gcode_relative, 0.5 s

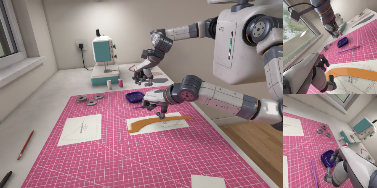R 441 -70 100, 0 0 -100, 68 -73 0, 12, tips 17 28 106, 18 66 107, 6 44 74, -10 40 66, -21 39 59. L 435 113 55, 21 -30 -93, -53 76 -37, 17, tips 17 -24 106, 17 -68 107, 7 -43 74, -10 -41 66, -21 -39 60. Camera 550 739 391, -11 -92 -37, -99 14 -6

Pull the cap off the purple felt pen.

T1 G91 G1 X-47.4 Y19.5 Z-53.3 A-0.1 B0.1 C-31.7 S11.7
T2 G91 G1 X-0.2 Y18.8 Z16.1 A-10.9 B-7.5 C18.2 S12.8
T2 M100 (thumb) 0.3 -3.4 -0.9
T2 M100 (index) -0.3 1.2 0.2
